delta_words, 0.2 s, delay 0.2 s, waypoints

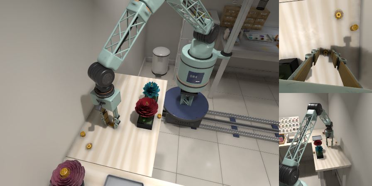R -162 757 534, 0 100 0, -89 0 45, 52. Base. Camera 788, 0 70 71, 100 0 0

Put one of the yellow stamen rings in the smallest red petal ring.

R left 1 near 1 tipaway 0 close 15 B500500500
